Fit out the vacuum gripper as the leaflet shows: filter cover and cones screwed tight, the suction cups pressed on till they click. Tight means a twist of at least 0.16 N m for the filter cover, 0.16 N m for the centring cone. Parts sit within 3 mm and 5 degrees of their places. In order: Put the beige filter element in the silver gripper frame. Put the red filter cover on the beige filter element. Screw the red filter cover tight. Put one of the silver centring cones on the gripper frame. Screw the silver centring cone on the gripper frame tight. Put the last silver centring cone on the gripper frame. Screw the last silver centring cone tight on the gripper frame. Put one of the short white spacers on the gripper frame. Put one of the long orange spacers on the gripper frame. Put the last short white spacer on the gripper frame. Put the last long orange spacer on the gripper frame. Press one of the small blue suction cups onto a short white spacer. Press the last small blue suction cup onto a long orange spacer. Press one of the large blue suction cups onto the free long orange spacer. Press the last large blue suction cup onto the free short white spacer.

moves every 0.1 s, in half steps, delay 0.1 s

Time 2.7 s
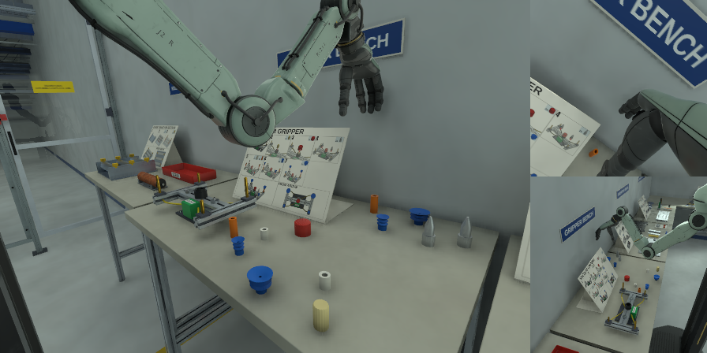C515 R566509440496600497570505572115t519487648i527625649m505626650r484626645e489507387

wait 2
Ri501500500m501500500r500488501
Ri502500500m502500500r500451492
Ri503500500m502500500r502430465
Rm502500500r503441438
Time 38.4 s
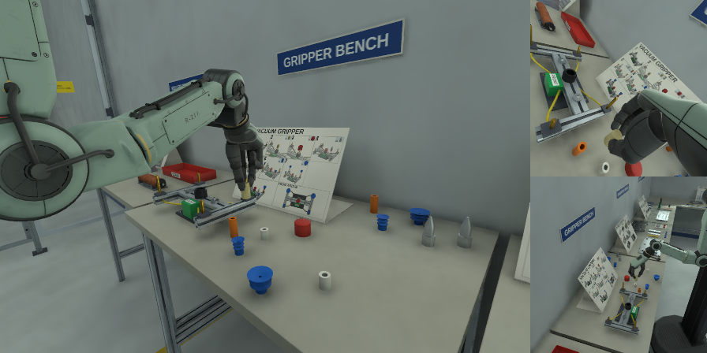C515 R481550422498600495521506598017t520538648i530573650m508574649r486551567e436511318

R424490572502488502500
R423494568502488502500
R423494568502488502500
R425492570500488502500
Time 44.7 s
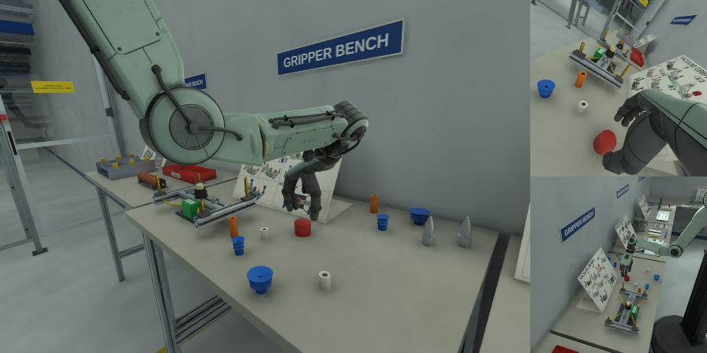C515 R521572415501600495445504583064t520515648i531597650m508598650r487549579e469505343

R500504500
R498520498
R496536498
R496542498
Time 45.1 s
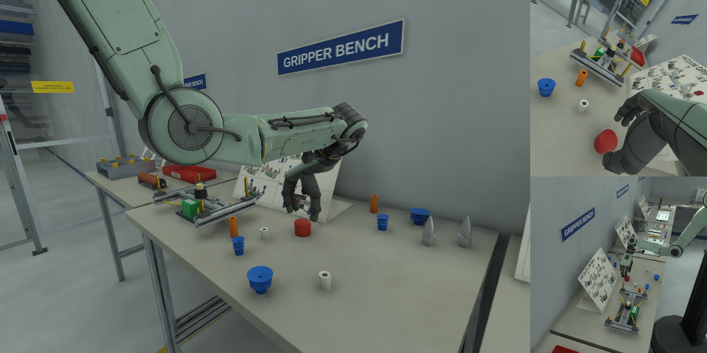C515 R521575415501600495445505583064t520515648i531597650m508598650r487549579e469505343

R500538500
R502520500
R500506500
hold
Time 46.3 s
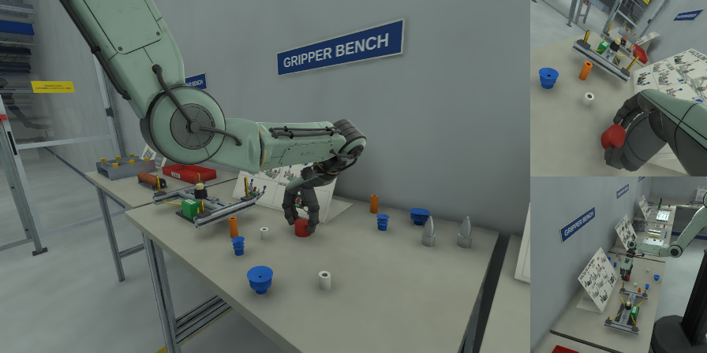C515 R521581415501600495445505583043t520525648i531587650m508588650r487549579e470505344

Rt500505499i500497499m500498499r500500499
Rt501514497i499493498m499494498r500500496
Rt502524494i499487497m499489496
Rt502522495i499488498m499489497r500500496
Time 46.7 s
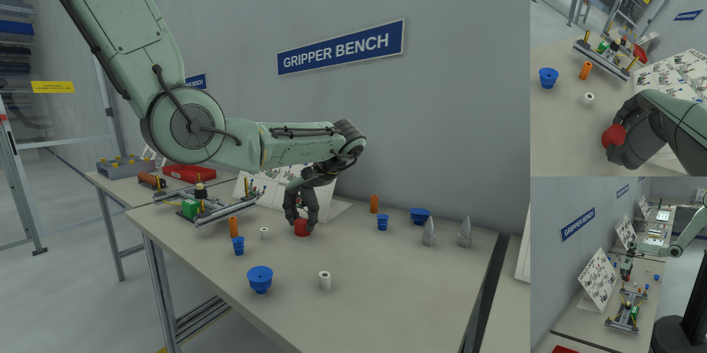C515 R521581415501600495445505583037t519529648i531585649m508585649r487549576e470505344

Rt502522494i499487497m500489497r500500497
R500490500i499487498r500500497
R500472498r500501497
R500456498r500501497
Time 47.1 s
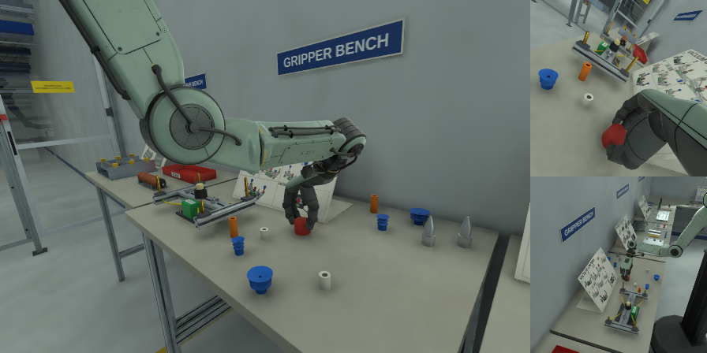C515 R521578415501600495445505583037t520529648i531585650m508585649r487549572e469505343

R500446500
R498456500i498488497r500501497
R498480500
hold
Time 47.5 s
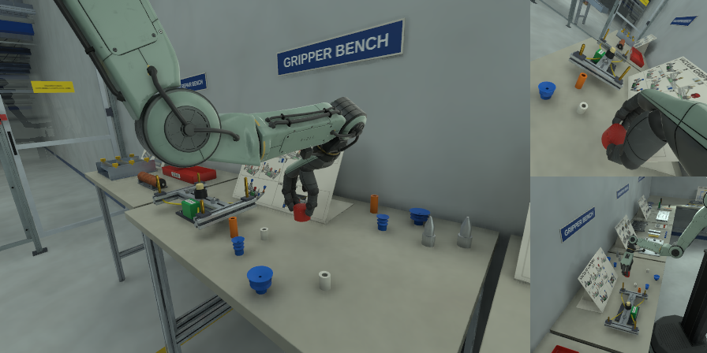C515 R521569415502600496445505583037t519529648i531585650m508585649r487551569e468505343

Rr500501498
hold
R488496503500494500500
R467490509500486500500
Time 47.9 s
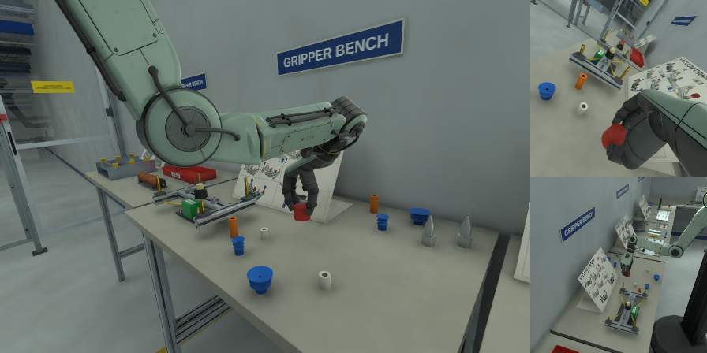C515 R520569415501600495443505582037t519529648i531585650m508585649r486552567e468505343

R445486517500478500500
R428484522500472500500
R418482525500468500500
R416482525500466500500
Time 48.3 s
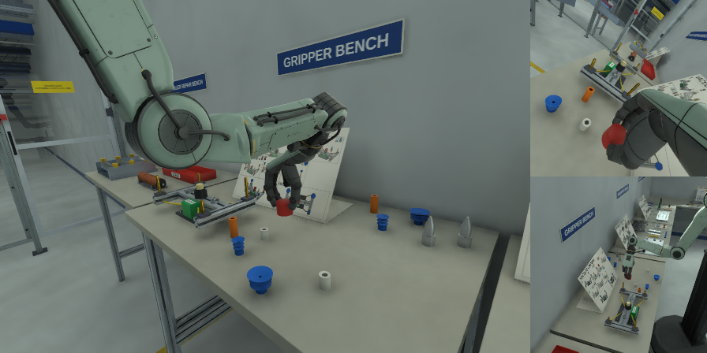C515 R504566420503600496428505569037t519529648i531584650m508585649r486552567e463506344

R416482525500466502500
R418480525500466502500
R420478531500464502500
R423478536500464502500
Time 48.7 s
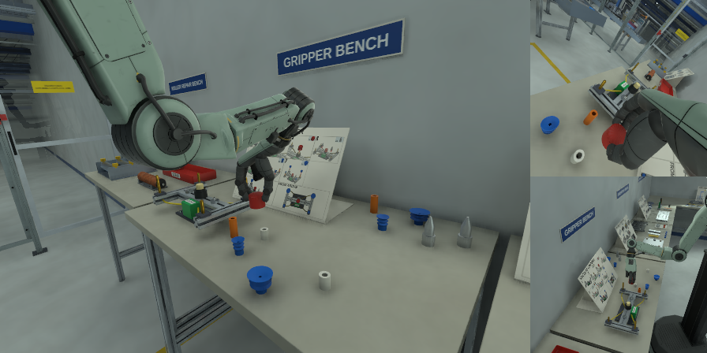C515 R485561426505600497412506547036t520529648i531584650m508585649r486552567e459507347

R425478540500466502500
R425478542498466502500
R427478546500466502500
R430478550500466502500
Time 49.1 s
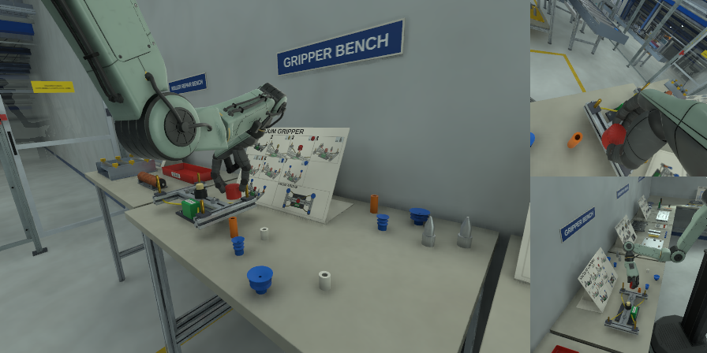C515 R468556435505600497403506522036t520529648i531584650m508585649r486552567e457504356

R432476554500466502500
R435476560500466502500
R435478561500466502500
R437480563500466502500
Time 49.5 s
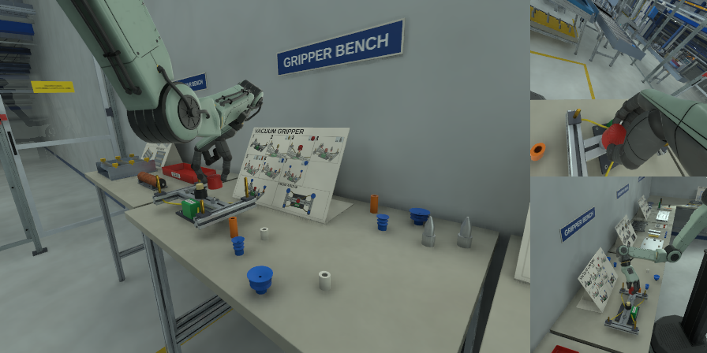C515 R452552448505600498400505495036t520529648i531584650m508585649r486552567e456498371

R443486559500466502500
R446494551502468500500
R457504538502472500500
R476514524500480502500
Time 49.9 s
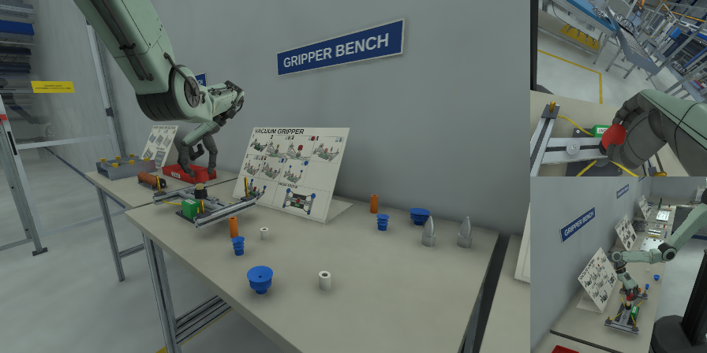C515 R440551458506600499405505471036t520529648i531584650m508585649r486552567e452489387

R489516513502488502500
hold
hold
hold
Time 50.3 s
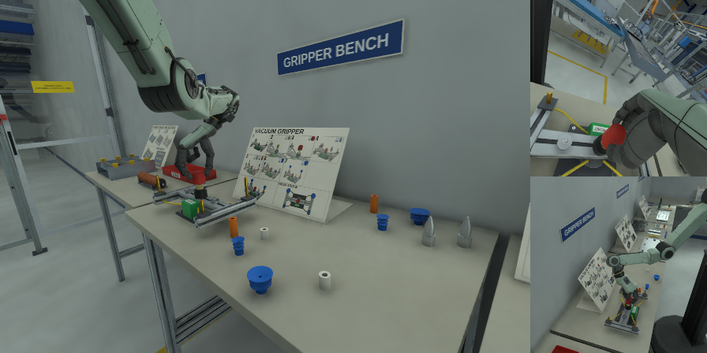C515 R438553460505600500406505466036t520529648i531584650m508585649r486552567e452487389

R500500500
R500504502
R502510502
R502512502
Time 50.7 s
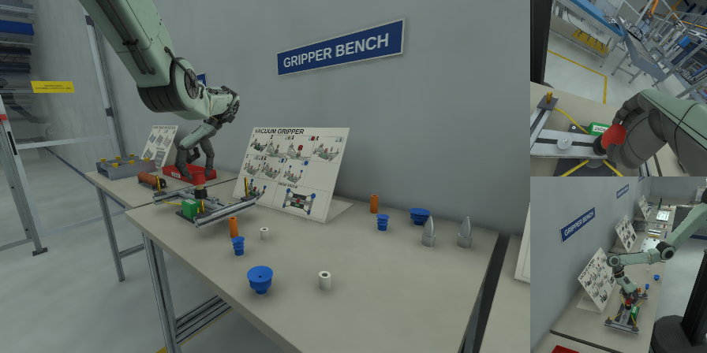C515 R438554460505600501406505466036t520529648i531584650m508585649r486552567e452487389

R502514500
R502514500
R500514500
R500516500
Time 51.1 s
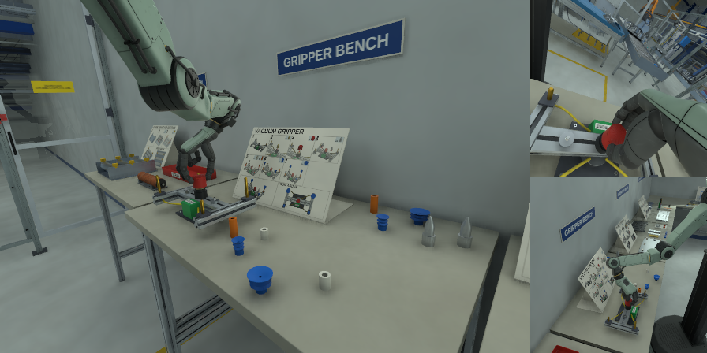C515 R439557460505600501406505466036t520529648i531584650m508585649r486552567e452486390

R500516500i498487497
R500512500
hold
hold
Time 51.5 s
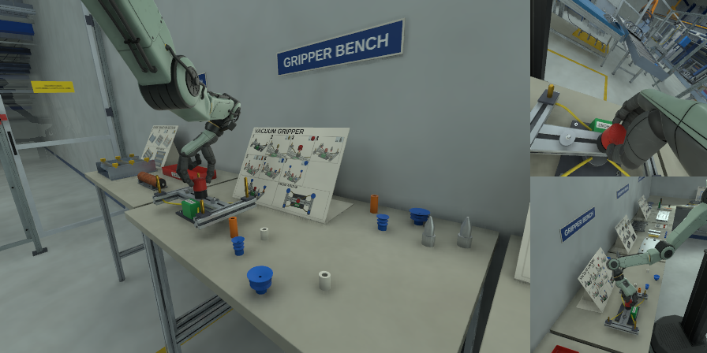C515 R438559460505600501406505466036t519529648i531584650m508585649r486552567e452486391

R500506500500510498500
R500506500500522498500
R500506500500540500500
R500506500500558500500
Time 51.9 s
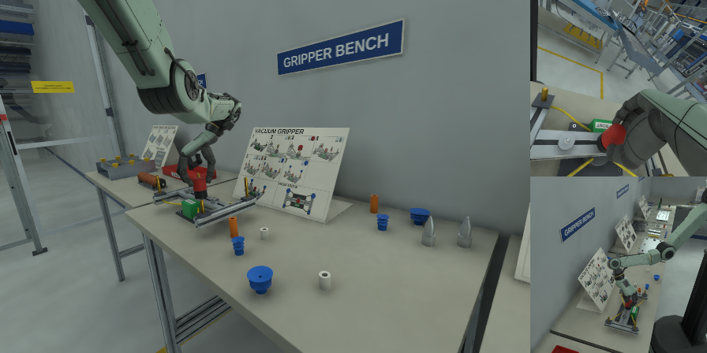C515 R439559461505600499402505482036t519529648i531584650m508584649r486552567e452490386

R500506500500564500500
R500506502502566500500
R500506502502566500500
R500504500502566500500
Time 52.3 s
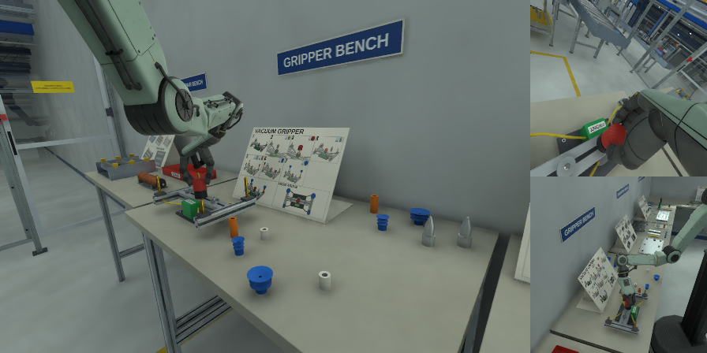C515 R440559461504600497405505531036t520529648i531584650m508584649r486552567e451499371

R500506502500566500500
R500506502500566500500
R500504502502566498500t500522495m500491498
R500504502502566498500
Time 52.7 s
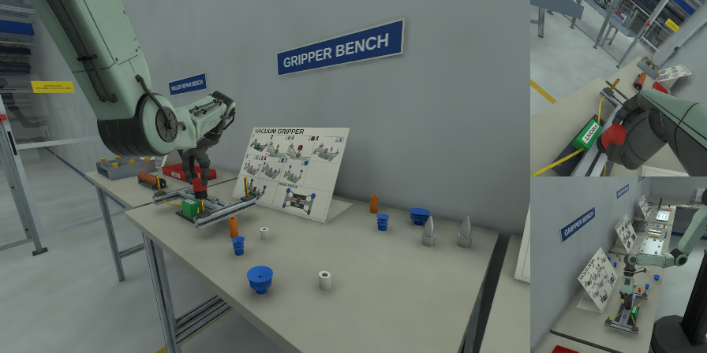C515 R441559461502600495432505573037t520529648i531584650m508584649r486552567e446506357

R500504502502566500500
R500506502502564500500
R500506502500562498500
R500506502500562498500
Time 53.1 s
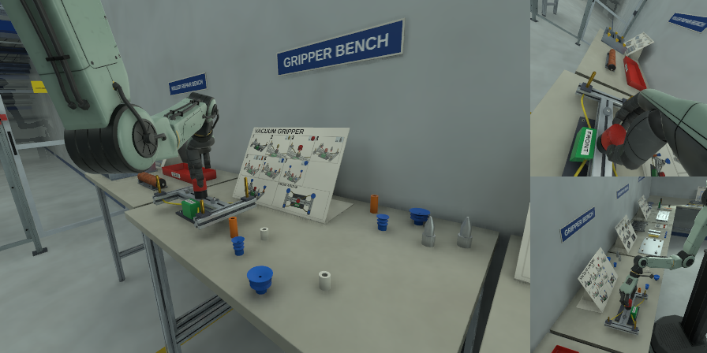C515 R442559460500600494480506598037t518528648i531583650m508584649r486552567e442509347

R502506502502560500500
R502506502502558500500t503524494
R502506502500558498500
R502504502500558498500
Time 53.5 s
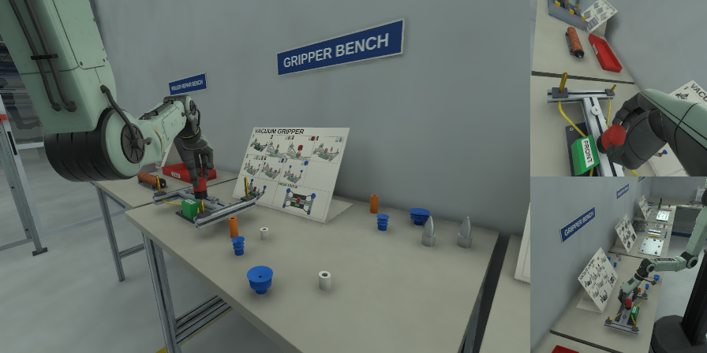C515 R443559460497600495519505598037t519528648i531583650m508584649r486552567e439510343

R502504502500558498500
R502504502500562500500
R502504502500564500500
R502504504500564498500
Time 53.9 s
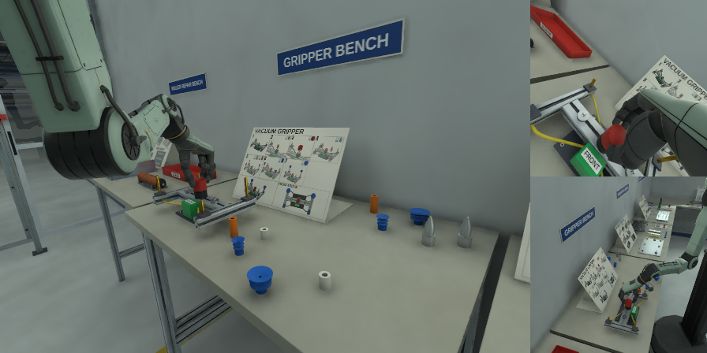C515 R443559459495600497561505579037t519528648i531583650m508584649r486552567e436509347

R502506504500564498500
R502506502500566498500
R502506502498566500500
R502506502498566500500
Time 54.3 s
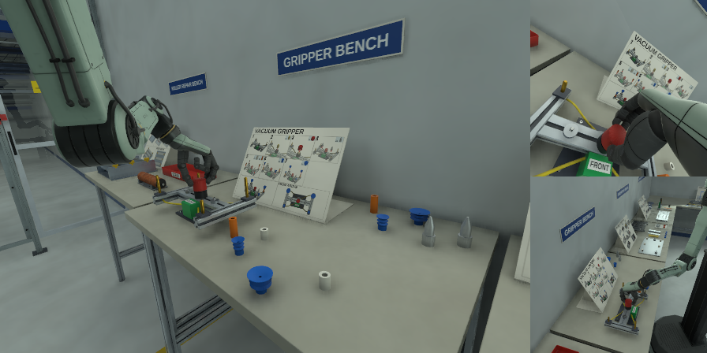C515 R442559457495600500591505541036t518528648i531583650m508584649r486552567e432505359

R502504502498566498500t504523494i498489497
R502504502498566498500
R502506504498566500500
R502506502498566500500
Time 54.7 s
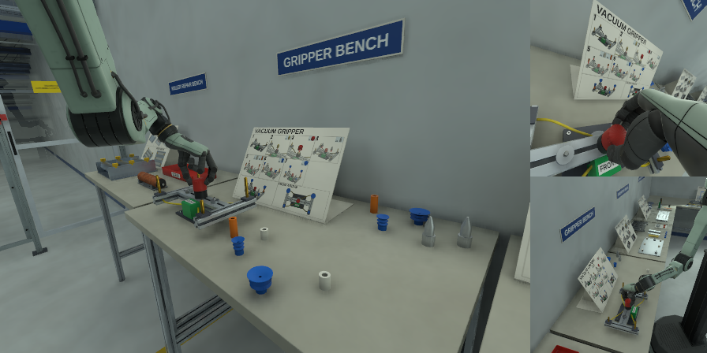C515 R441559457495600502600505492036t517528648i530583649m508584649r486552567e428498374

R502504502498556500500
R500504502498532500500
hold
R502504502500502500500
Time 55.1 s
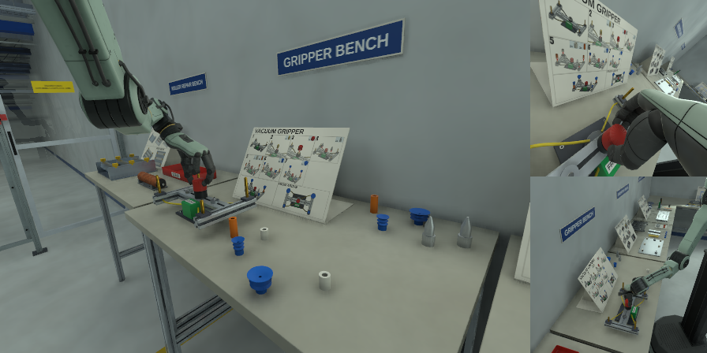C515 R441559457496600503594505466036t517529648i530584649m508584649r486552567e427492382

Rt506523494i498488497
Rt504515497i499492498m500494498
Rt501504500i500498500m500499500
Rt499500500i500501500m500501500
R502504500500498500500t500499500
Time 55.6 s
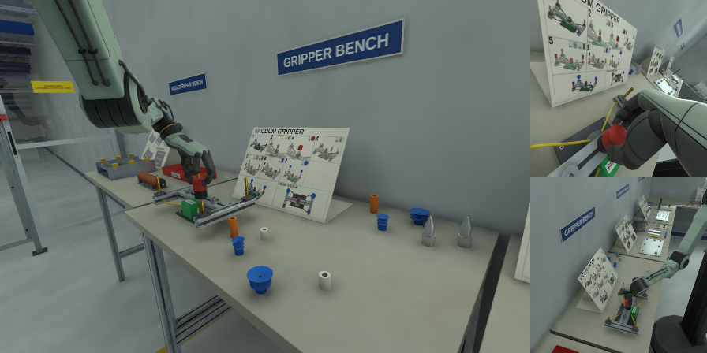C515 R441559457496600503594505466038t517527648i531584650m508585650r486552567e427492382

R502504500500490500500i500501500m500501500
R500502500500466500500t501500500i500501500m500501500
R500500500500446500500t500497500i500504500m500504500
R502500496500438500500t501495500i500504500m500505500r500498505
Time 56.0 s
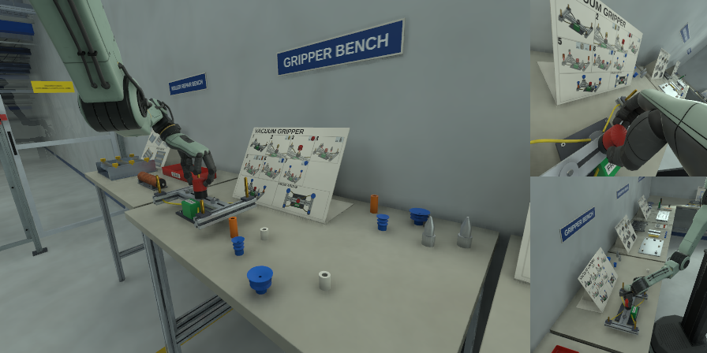C515 R441560457495600502598505483042t518526648i530586650m508587650r486552567e428497375

R502498496500436500500t501495500i500504500r500498506
R502500498502436500500t502498500r500499506
R500502500502436500500r500499507
R500502500502438500500m501499500r500499506
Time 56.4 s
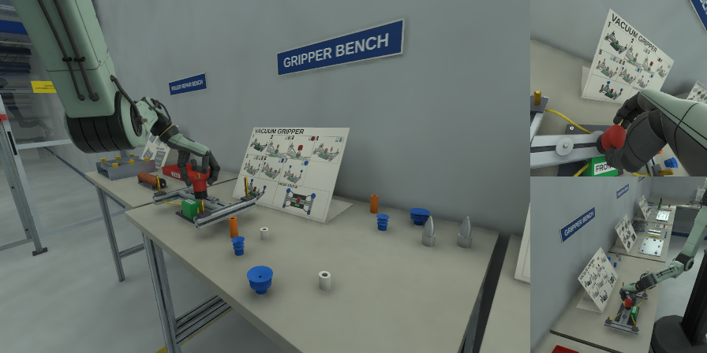C515 R443559457495600499595505532051t519521648i530590650m508591650r487550573e431505360

R500500500502438500500r500499505
R500500500502436500500
R500500500500436502500
R500500500500438502500
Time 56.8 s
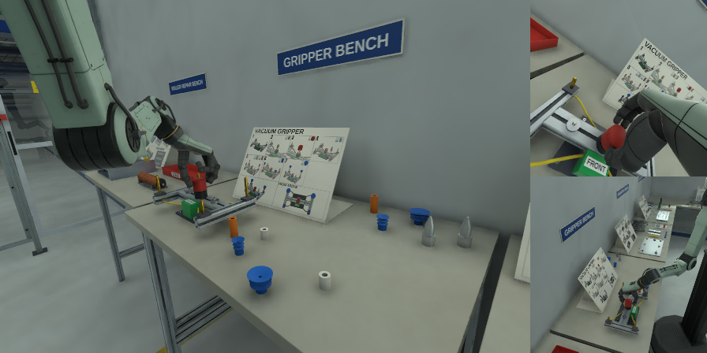C515 R443559459496600497568505573050t519521648i530590650m509590650r487548579e436508349

R500500502502438502500
R500500500502440502500
R500500498500442502500
R500500500500442502500
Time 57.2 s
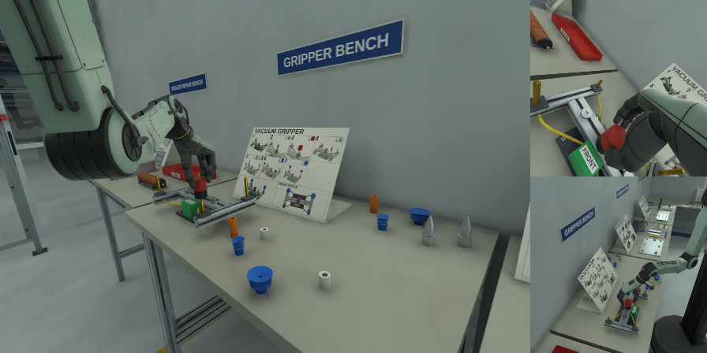C515 R443559460498600495527505596050t519521648i530590650m509590650r487548579e439510344

R500500500502444502500
R500500500500444502500
R500500502500442502500
R500500502500440502500
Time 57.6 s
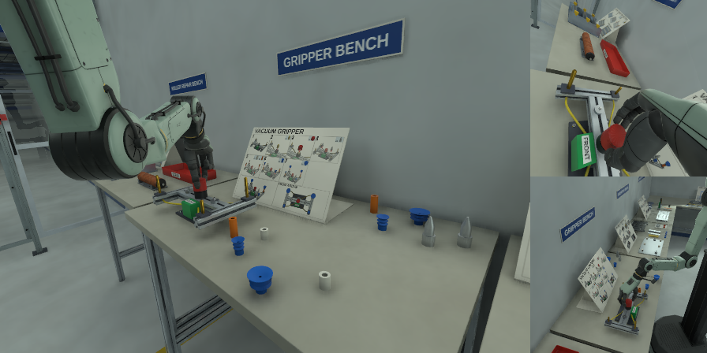C515 R442559461500600495483505598050t519521648i530590650m509590650r487548579e442509346

R500500500498440502500
R500498500498438502500
R500500500500436500500
R500500500500436500500
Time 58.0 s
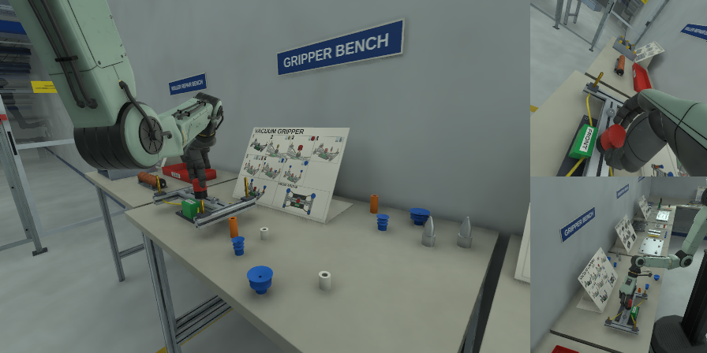C515 R441559462502600496440505580050t519521648i530590650m509590650r487548579e446506355

R502498500498438502500
R500498500496438502500
R500500500498436500500
R500500500498436500500
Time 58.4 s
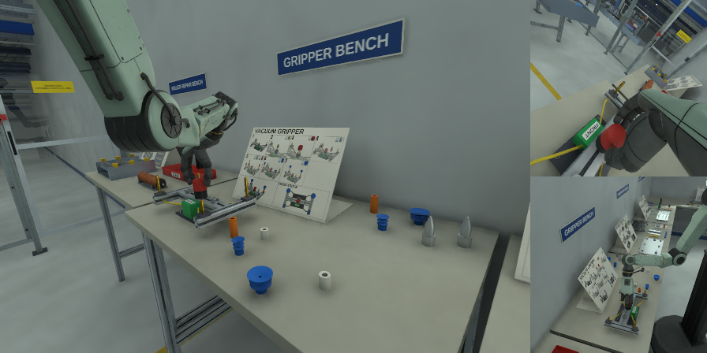C515 R440559462504600497409505542050t519521648i530590650m509590650r487548579e450501369

R500498500498436500500
R500498500498436500500
R500498498498438500500
R500498500498438500500
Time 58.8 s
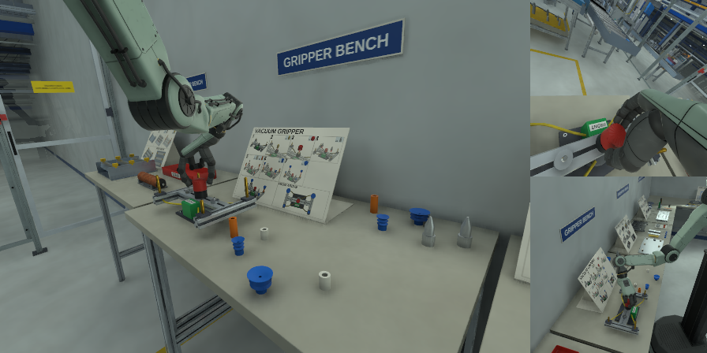C515 R439559461505600500400505494050t519521648i530590650m509590650r487548579e452491383

R500498500498436498500
R500498500498454498500
R498498500498480500500
hold
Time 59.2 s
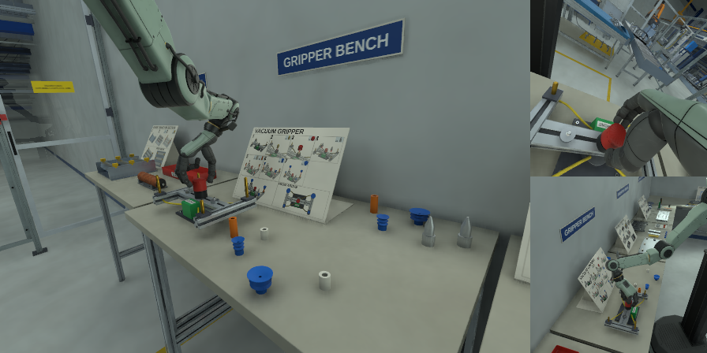C515 R438559461505600501410505456050t519521648i530590650m509590650r487548579e451483394

hold
hold
R502500500t500503500i500497500m500496500
Rt500505500i500496500m500495500
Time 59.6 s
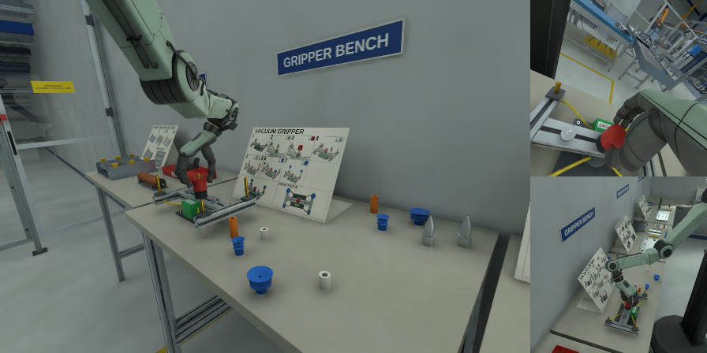C515 R438559460505600501410505456050t519521648i530590650m509590650r487548579e451483394

R500500500500502500500i500496500m500495500
Rt500504500i500496500m500496500
R500500500500502500500t500503500i500497500
R500500500500506498500t500499500i500501500m500499500
